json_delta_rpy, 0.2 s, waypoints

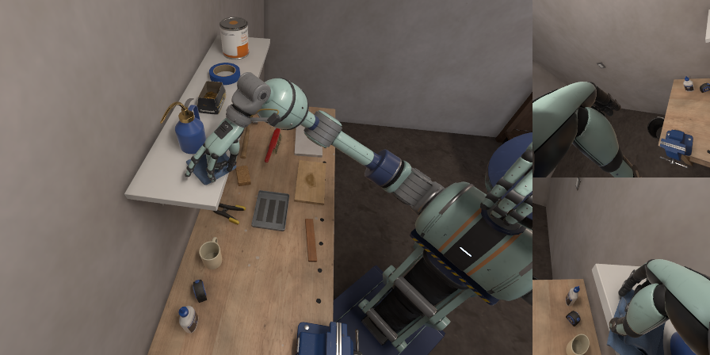R 569 -505 569, 3 -1 -100, 100 4 3, 14, tips 16 34 125, 21 87 125, 5 39 108, -16 136 106. L 313 -32 790, 0 0 -100, -100 0 0, 96, tips 15 12 123, 21 -106 124, 4 -106 125, -13 -107 122. Camera 784 -28 1144, -38 -52 -76, -81 59 0

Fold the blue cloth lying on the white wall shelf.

{"right": {"position": {"x": -0.6, "y": -2.0, "z": -1.1}, "rotation": {"roll": 0.2, "pitch": 2.9, "yaw": -6.0}, "grip": 0.12, "thumb": {"thumb_x": 0.0, "thumb_y": 2.4, "thumb_z": -0.3}, "index": {"index_x": 0.1, "index_y": 0.8, "index_z": 0.5}, "middle": {"middle_x": 0.0, "middle_y": -0.7, "middle_z": 0.2}, "ring": {"ring_x": 0.3, "ring_y": -0.7, "ring_z": 0.6}}, "left": {"position": {"x": -0.5, "y": -0.3, "z": 0.1}, "rotation": {"roll": 0.0, "pitch": -0.1, "yaw": 0.0}}}
